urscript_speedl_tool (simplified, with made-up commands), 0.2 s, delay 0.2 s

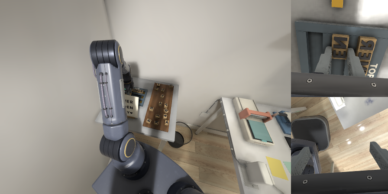R 530 250 -60, 0 100 0, 81 0 -59, 110. L -130 649 547, 0 100 -1, 24 1 97, 27. Base. Head 36 52. Camera 1484, 0 79 62, 100 0 0

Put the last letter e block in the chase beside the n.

right: speedl(in_tool([0.000, 0.000, 0.000, 0.00, 0.00, 0.00]), a=5)
right: rq_move(0)
left: speedl(in_tool([0.000, 0.000, 0.000, 0.00, 0.00, 0.00]), a=5)
left: rq_move(157)
set_base([0.000, 0.000, 0.00])
set_head([0.00, 0.00])
